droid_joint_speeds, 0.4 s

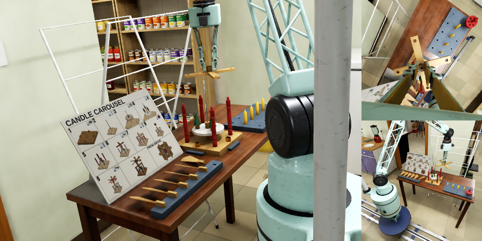R joints 57 27 94 0 58 24, 447 -647 311, 1 -2 -100, -99 -16 0, 21. Torso joints 25. Base. Camera -14 801 579, 37 -87 -31, -93 -36 -11

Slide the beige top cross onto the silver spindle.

[-0.14, -0.27, 0.35, 0.00, -0.07, 0.14, 1.00, 0.000, 0.000, 0.000, 0.000]
